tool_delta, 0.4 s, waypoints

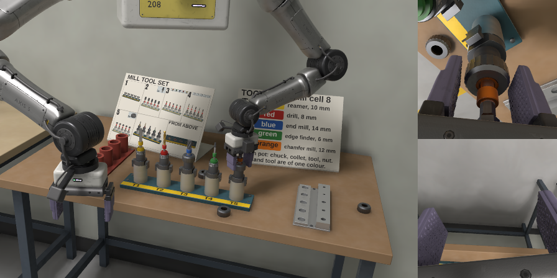R -230 496 781, 0 100 0, -100 0 -2, 94. L 135 596 1268, 1 100 1, 87 -1 50, 50. Base. Camera 736, 2 38 93, 100 -6 0

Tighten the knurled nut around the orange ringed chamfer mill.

R500500500 L500499500500500401484 B500500500
